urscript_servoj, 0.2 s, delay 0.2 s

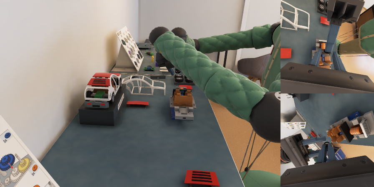R joints 74 18 -72 113 -88 54 -82, 582 274 1036, -18 80 -57, -25 -60 -76, 7. L joints 65 71 -56 120 125 -85 -35, 581 298 1032, -25 -60 -76, -95 1 31, 36. Torso joints 603. Camera 418 1312 1336, 29 -88 -38, -95 -32 1
servoj([1.2891, 0.3118, -1.2563, 1.9636, -1.5361, 0.9338, -1.4341]) # right
rq_move(239) # right
servoj([1.1390, 1.2470, -0.9743, 2.1027, 2.1759, -1.4854, -0.6192]) # left
rq_move(171) # left
set_torso([0.603])

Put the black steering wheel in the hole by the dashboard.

rq_move(243) # right
servoj([1.1344, 1.2459, -0.9758, 2.1059, 2.1722, -1.4798, -0.6183]) # left
